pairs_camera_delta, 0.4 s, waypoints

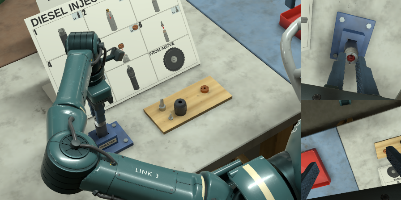R 339 -224 1040, 7 70 71, -88 38 -28, 110. L -125 34 1188, 7 70 71, 53 58 -62, 18. Base. Camera 978, -7 -70 -71

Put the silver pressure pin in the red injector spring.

L: position x=-2 y=-23 z=-25 rotation rx=+0.1 ry=+0.0 rz=+0.1 | base forward=+0 left=+0 turn_left=+0.0
